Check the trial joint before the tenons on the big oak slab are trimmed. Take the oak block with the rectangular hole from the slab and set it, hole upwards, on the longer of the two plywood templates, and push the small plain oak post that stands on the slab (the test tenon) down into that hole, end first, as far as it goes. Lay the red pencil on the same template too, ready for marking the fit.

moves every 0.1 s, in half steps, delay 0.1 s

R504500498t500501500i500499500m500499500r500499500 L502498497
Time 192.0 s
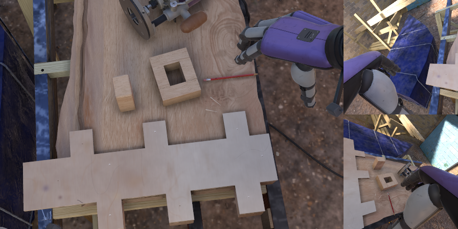C570 R561778374500600500422500563168t526482716i537682718m507683719r478684713l451681680e698699294 L395793280500600500578500438168t526518716i537318718m507317719r478316713l451319680e408791162

R497498501500496500500l500499500
R487500506500492500500t500502501i500498501m500498500r500498500l500498501
R471504515500486500500t500501500i500500501l500499500
R455508526500478500500t500502501i500498501m500497500r500498500l500498501
R449510527500476500500m500499500l500499501
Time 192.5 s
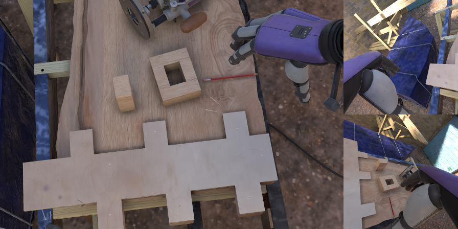C570 R556778376500600499417501556168t526483716i537680719m507681719r478682713l451679681e696703299 L395793280500600500578500438168t526518716i537318718m507317719r478316713l451319680e408791162

R455510521502480501500l501498502e442568586
R461510516503482502500l500501500
R468508513504484505500m500499500r500499500l500501500
R477510514504488505500l500501500e461538546
R482510512502492504500
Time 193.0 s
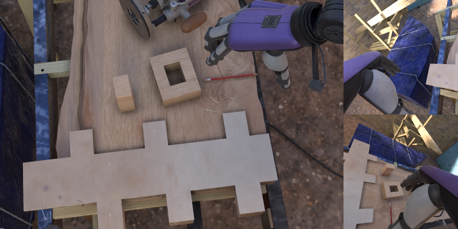C570 R544781382502600499408503539168t526485717i537679719m507680719r478680713l451679681e685719316 L395793280500600500578500438168t526518716i537318718m507317719r478316713l451319680e408791162

R483506508501492506500e463498528
R481506507503492507500
R479508510503492507500
R476508511504492505500t500501500i500499500m500498500r500499500e454460520
R468510513504488505500t500505501i500499500m500499500e442444520
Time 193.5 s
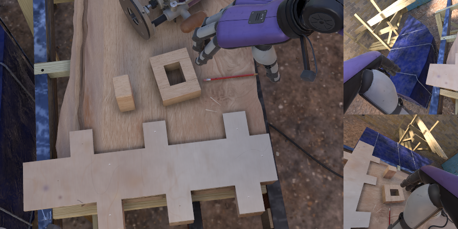C570 R537784386502600498405503530168t526485717i537679719m507679719r478680713l451678682e678720322 L395793280500600500578500438168t526518716i537318718m507317719r478316713l451319680e408791162

R462514514504484505500t500501500i500499500m500499500l500501500e432438520
R460518517503484507500t500501500m500499500r500499500l500503499e425446523
R459518519503484507500t500499500i500499500l500498501e424454525
R460518517503484507500r500499500
R459518516505484508500
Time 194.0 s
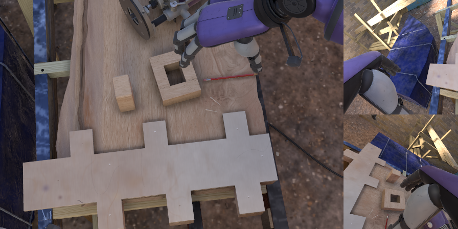C570 R527789391503600498401503513164t526487718i537677720m507677719r478678713l451678681e664707326 L395793280500600500578500438168t526518716i537318718m507317719r478316713l451319680e408792162

R457524515505484508500t500503500r500498500l500499501e420490532
R456526517503484507500t500507501i500498500m500498500
R453524517503484507500t500502500i500499500m500499500r500499500
R452528519504482505500t500505501i500496501m500497500r500499500l500499500e403504535
R453534522504482505500t500497499i500499500m500498500
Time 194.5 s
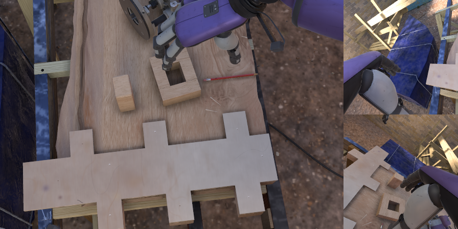C570 R514796396502600498400502495158t526492718i537675720m507676719r478677713l452674683e647705333 L395793280500600500578500438168t526518716i537318718m507317719r478316713l451319680e408792162

R449538520504482505500t500499499m500498500r500498500l499501500e395518534
R449544520504482505500t499500500l499504498
R449548520504482505500t500501500i500499500m500498500r500498500l499503499
R459540516502486504500t500503500i500499500m500499500
R471530512502490504500t500499500m500499500l500504498
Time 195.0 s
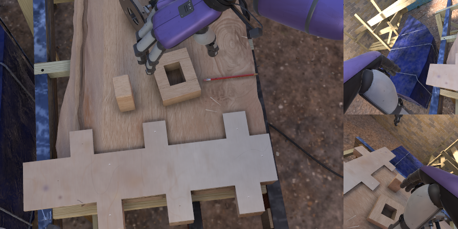C570 R502806402501600498403501476156t526492718i537674720m507674719r478675713l451674684e625709340 L395793280500600500578500438168t526518716i537318718m507317719r478316713l451319680e408792162

R483514504l500500501
R496502500505500503500t500498500
R500496496l500498501
Rl500499501
hold
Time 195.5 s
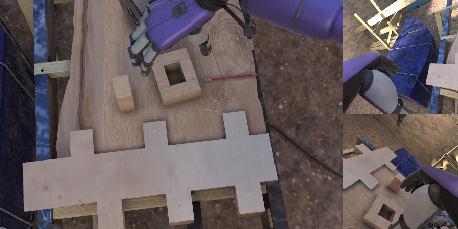C570 R498810404500600499404500471156t526491718i537673720m507673719r478674713l451674684e619713342 L395793280500600500578500438168t526518716i537318718m507317719r478316713l451319680e408791162

Rl500500501
R504496498l500501500
R507494497
R507494497
hold
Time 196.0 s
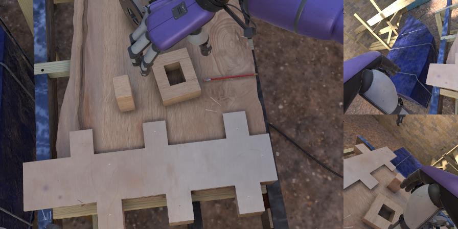C570 R498810404500600500404500472156t526491718i537673720m507673719r478674713l452671685e620713341 L395793280500600500578500438168t526518716i537318718m507317719r478316713l451319680e408791162

hold
Rm500499500r500499500l500501500
R504506498t500501500
R506516499t500506501i500497500m500498500r500498500
R506534499t500502500i500499500m500499500
R502548497t500507501i500497500m500497500r500498500l500499501
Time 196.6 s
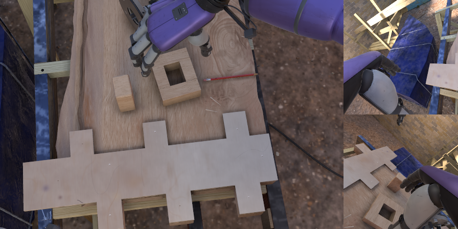C570 R498812404500600500404500471153t526493718i537672720m507672719r478673713l451673684e620713342 L395793280500600500578500438168t526518716i537318718m507317719r478316713l451319680e408791162

R500560496t500499500i500501500m500499500l500500501e452532512
R501564498t500505500i500497500m500497500l500499501
R499558497t500498499i500501500m500499500r500499500
R500552496t500504500i500497500m500498500r500498500l500498501
R502548497t500497499i500500499m500499500
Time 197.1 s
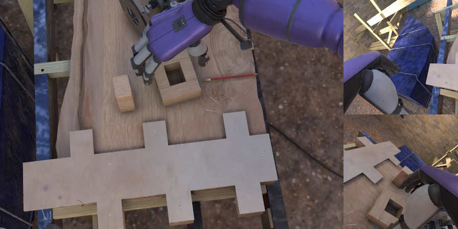C570 R498828404500600499404500471145t526498718i537669720m507669719r478671713l451671685e617719343 L395793280500600500578500438168t526518716i537318718m507317719r478316713l451319680e408792162

R503548499i500498499
R503538499
R504526498
R505508496
hold
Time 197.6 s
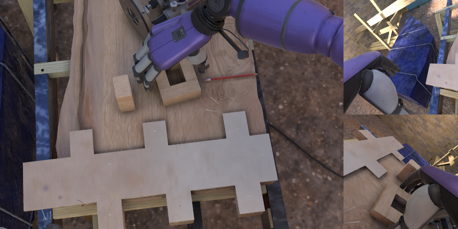C570 R498840404500600499404500471147t526495717i537668719m507668719r478670713l451670686e616725345 L395794280500600500578500438168t526518716i537318718m507317719r478316713l451319680e408792162

hold
hold
Rt500505500i500493500m500496500r500495500l500497501
Rt500506500m500495500r500494500l500496502
Rt500506500i500493500m500495500r500494500l500498501
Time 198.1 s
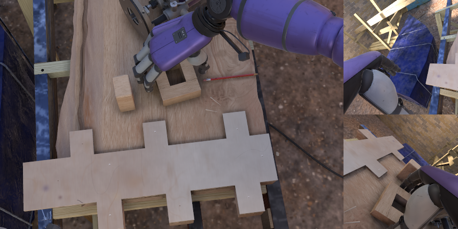C570 R498840404500600500404500472145t526496718i537666719m507668719r478668713l451669686e617725345 L395793280500600500578500438168t526518716i537318718m507317719r478316713l451319680e408791162

Rt500505500i500493500m500495500r500494500l500501500
Rt500505500i500493500m500495500r500494500l500498501
Rt500505500i500493500m500495500r500494500l500496502
Rt500505500i500493500m500495500r500494500l500495502
Rt500505500i500493501m500495500r500494500
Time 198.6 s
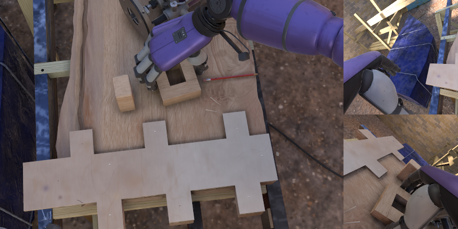C570 R498840404500600500404500472125t526506718i536654719m507659719r479658712l451665688e617725345 L395793280500600500578500438168t526518716i537318718m507317719r478316713l451319680e408791162

Rt500505500i500498501m500495500r500495500
Rt500501500m500495500r500495500l500495502
Rm500495500r500495500l500490502
Rt500501500i500501500m499500500r499500500
Rt500512501i500496500m500499500r500499500
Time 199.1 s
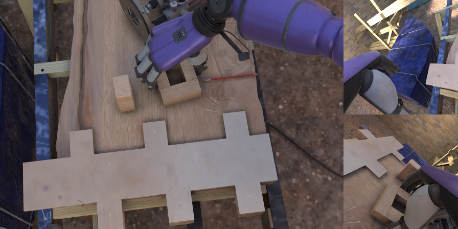C570 R498840404500600500404499471118t527508717i537652720m507652719r479651712l451657691e617725345 L395793280500600500578500438168t526518716i537318718m507317719r478316713l451319680e408791162

Rt500523500i500490500m500497500r500498500
Rt501531499i500486500m500493500r500496500
R501494498t501529499
R500484496i500485499m500492499l500499500
R503468495
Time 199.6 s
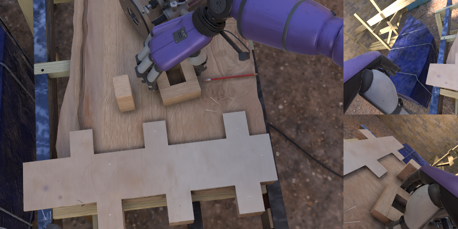C570 R498840404500600500404500471115t527512718i537652720m507652719r478652712l451652691e617725345 L395793280500600500578500438168t526518716i537318718m507317719r478316713l451319680e408791162

R506442494t500528498i500485500e472482499
R511422490500502500500
R513412475500510500500e509472494
R520424458499518497500e533482490
R520438444501524498500e548490488
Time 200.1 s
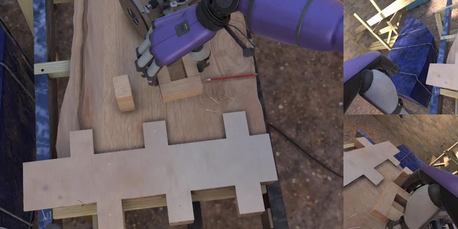C570 R500824400500600500403500477114t527512718i537652720m507652719r478652713l451651691e623718343 L395793280500600500578499438168t526518716i537318718m507317719r478316713l451319680e408791162

R517450437498526499500e547498490
R511462435497528501500e534500491
R505472441497528501500
R504488446497526498500
R499488450498526499500t499528498r501495500
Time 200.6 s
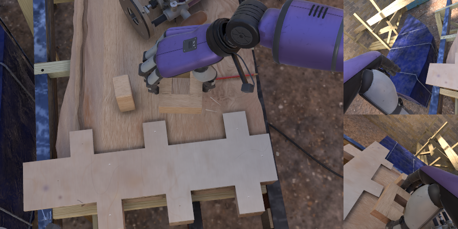C570 R502816386500600501400499503114t527512718i537652720m507652719r478652713l451651691e644714337 L395793280500600499578499438168t526518716i537318718m507317719r478316713l451319680e408791162

R498490451497526498500
R495492452497528498500
R493494455499528497500
R493496455500526496500e418404480
R494494458500524496500e414418483
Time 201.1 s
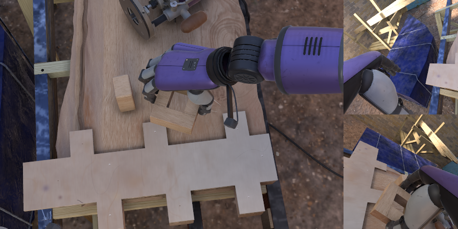C570 R500815372498600500406498534114t527512718i537652720m507652719r478652713l451651691e644696329 L395794280500600499578499438168t526518716i537318718m507317719r478316713l451319680e408791162

R493494462500524496500e414436485
R495500463500524496500e423458491
R493502462499524497500e435478501
R492500461499524497500e446500513
R491500459499526497500t498528498m501492499e454518523
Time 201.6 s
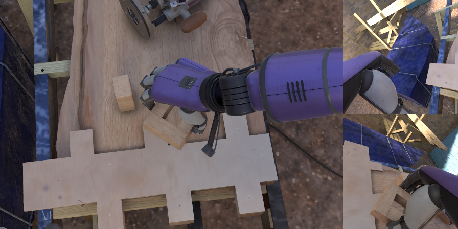C570 R498816363499600500417499556114t527512718i537652720m507652719r478652713l451651691e632677322 L395794280500600500578500438168t526518716i537318718m507317719r478316713l451319680e408791162

R490502460498528499500e452522524
R490502460498528499500
R488502459498528499500e428500513
R486502455498528499500e426510519
R486504455497528498500e425520523
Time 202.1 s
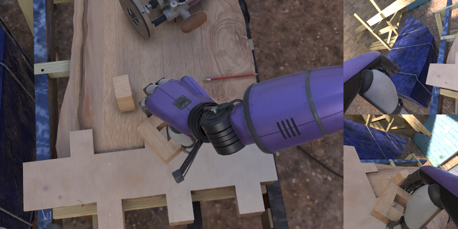C570 R494816354499600501435498576114t526512718i537652720m507652719r479652713l451651691e627679324 L395793280500600500578500438168t526518716i537318718m507317719r478316713l451319680e408791162

R487504458497526498500e425524523
R484506459497526498500e421526523
R482510458497528498500e414528523
R482518458497528498500e408534521
R481526459497526498500e405540522
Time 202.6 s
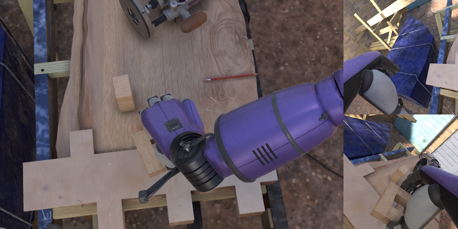C570 R489818342499600501463498593114t526512718i537652720m507652719r479652713l451651691e613684329 L395793280500600500578500438168t526518716i537318718m507317719r478316713l451319680e408791162

R482534462497526498500e407548523
R484536466497524498500e409554523
R486536470496522500500e420554520
R491524477496514500500
R496514483496508500500t500528498i499485499r500496500
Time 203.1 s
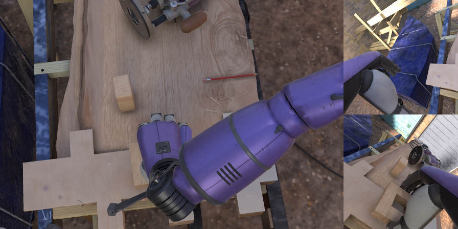C570 R484826334500600502485498599114t526512718i537652720m507652719r479652713l451651691e593693333 L395793280500600500578500438168t526518716i537318718m507317719r478316713l451319680e408791162

hold
hold
R503494499500498500500
hold
hold
